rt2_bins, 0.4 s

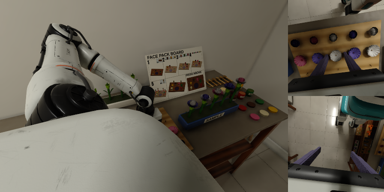R 331 -170 372, 0 0 -100, 0 100 0, 128. L 244 435 31, 0 0 -100, -100 -2 0, 64. Base. Head 69 39. Camera 101 80 602, 28 72 -63, 93 -36 0

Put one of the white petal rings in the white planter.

0 128 128 128 128 128 128 0 128 128 128 128 128 128 178 128 128 128 128 128
